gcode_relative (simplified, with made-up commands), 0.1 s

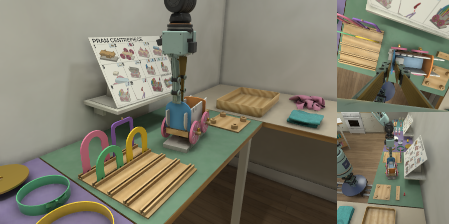R 779 37 221, 1 -1 -100, 16 -99 1, 15. Base. Camera 302 731 462, 57 -75 -34, -80 -61 0

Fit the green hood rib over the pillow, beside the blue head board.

G91 G1 X1.9 Y5.4 Z4.0 A0.0 B0.0 C1.5 S15.0
